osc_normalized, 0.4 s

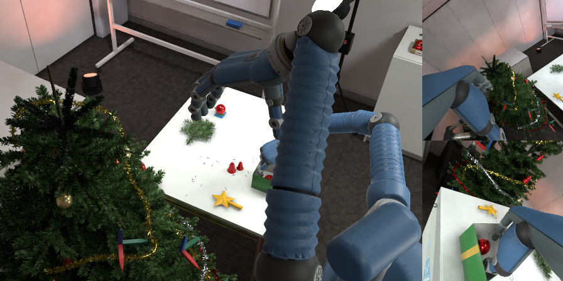R 560 -781 74, 17 -9 -98, 63 78 4, 39, tips 27 30 198, 27 119 200, 11 72 102, -18 69 91. L 415 -45 1031, 0 0 -100, -100 0 0, 154, tips 26 17 196, 37 -167 199, 7 -168 200, -22 -169 194. Camera 84 728 1758, 34 -64 -69, -87 -50 4

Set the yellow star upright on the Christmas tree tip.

[-0.023, 0.010, 0.389, 0.000, 0.000, 0.000, 0.51, 0.000, 0.000, 0.000, 0.000, 0.000, 0.000, 0.000, -0.010, 0.069, 0.001, -0.017, 0.068, -0.006, 0.002, 0.001, 0.000, 0.000, 0.000, -1.00, 0.000, 0.000, 0.000, 0.000, 0.000, 0.000, 0.000, 0.000, 0.000, 0.000, 0.000, 0.000]
